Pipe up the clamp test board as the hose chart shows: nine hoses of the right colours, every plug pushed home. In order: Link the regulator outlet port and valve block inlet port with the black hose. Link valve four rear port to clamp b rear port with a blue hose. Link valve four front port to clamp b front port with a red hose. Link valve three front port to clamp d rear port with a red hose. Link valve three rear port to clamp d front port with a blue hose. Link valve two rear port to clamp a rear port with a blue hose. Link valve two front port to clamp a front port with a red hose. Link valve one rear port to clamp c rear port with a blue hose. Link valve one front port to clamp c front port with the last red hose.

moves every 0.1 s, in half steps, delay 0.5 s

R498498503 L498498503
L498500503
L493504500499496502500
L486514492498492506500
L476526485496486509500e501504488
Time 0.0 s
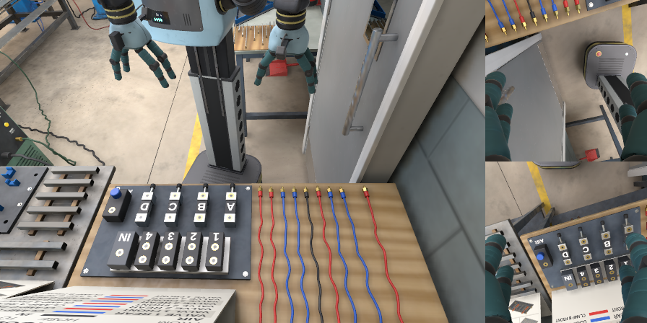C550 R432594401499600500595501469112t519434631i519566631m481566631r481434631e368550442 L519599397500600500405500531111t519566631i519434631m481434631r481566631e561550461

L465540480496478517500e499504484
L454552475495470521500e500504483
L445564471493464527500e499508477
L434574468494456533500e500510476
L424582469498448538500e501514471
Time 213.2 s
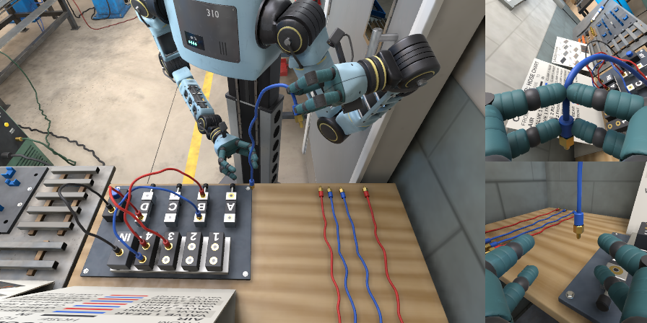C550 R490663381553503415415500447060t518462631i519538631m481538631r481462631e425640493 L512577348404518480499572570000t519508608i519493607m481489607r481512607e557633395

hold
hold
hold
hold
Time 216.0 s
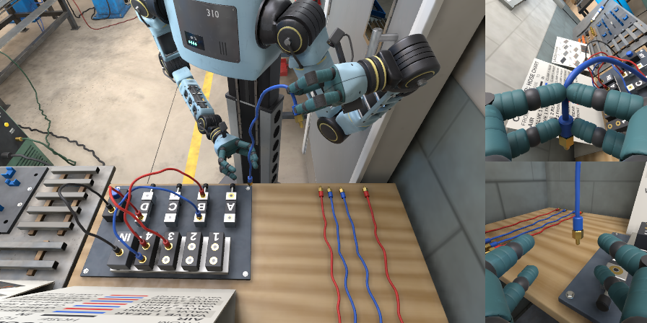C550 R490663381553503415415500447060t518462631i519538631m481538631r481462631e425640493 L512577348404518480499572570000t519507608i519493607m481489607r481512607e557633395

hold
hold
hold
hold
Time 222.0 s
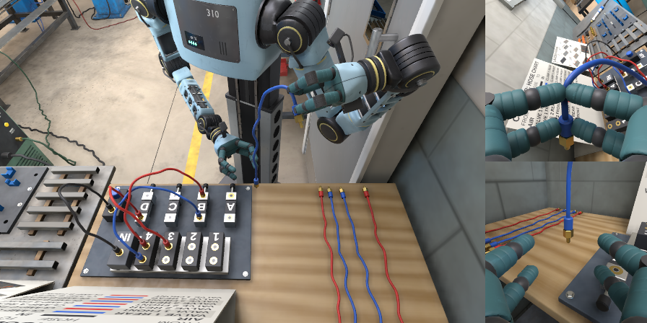C550 R490663381553503415415500447060t518462631i519538631m481538631r481462631e425640493 L513577348404518480499572570000t519507607i519492607m481489608r481512607e557633395

R529470435t500508499i500487498m500487498r500513498
R528482446t500501500i500499500m500499500r500502500
R519492467t500509499i500487498m500487498r500513498
Rt500498501i500504501m500504501r500496501
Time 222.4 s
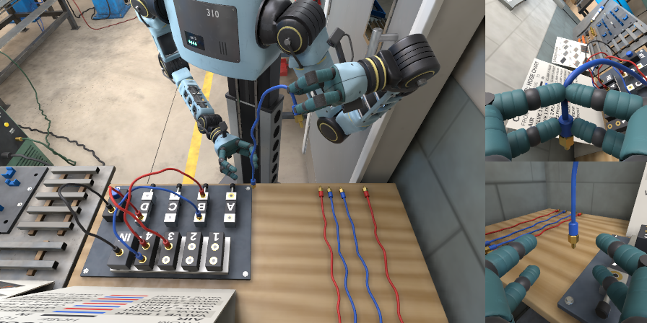C550 R490661380553503415415500447056t518464631i519536631m481536631r481464631e424641490 L513577348404518480499572570000t519507607i519492607m481489608r481512607e557633395

hold
Ri500506501r500494501
Rt500498500r500497500
Rm500501500 Li500510493
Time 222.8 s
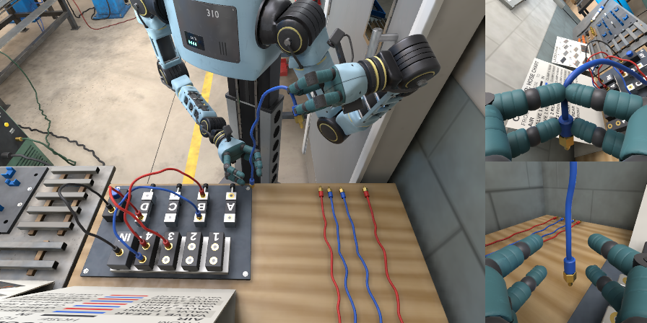C550 R495654368553503415415500447041t518471631i519528630m481528630r481472631e426643479 L513577347404518480499572570000t519507607i519492607m481489608r481512607e557633395

hold
hold
hold
hold
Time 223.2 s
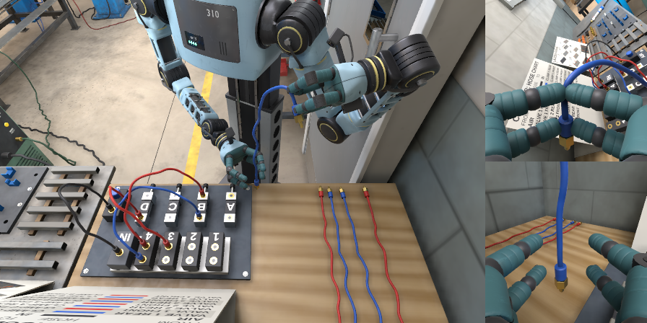C550 R496654366553503415415500447044t518470632i519530631m481530631r481470631e426643477 L512577348404518480499572570000t519506607i519493607m481489608r481512607e557633395

hold
hold
hold
hold
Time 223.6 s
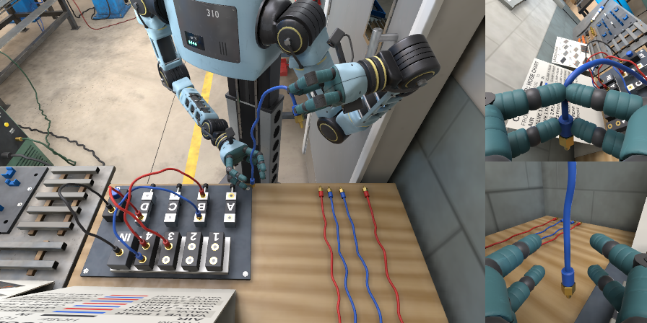C550 R497654366553503415415500447046t518469631i519531631m481531631r481469631e426643477 L513577347404518480499572570000t519507607i519493608m481489608r481512607e557633395

hold
hold
hold
hold
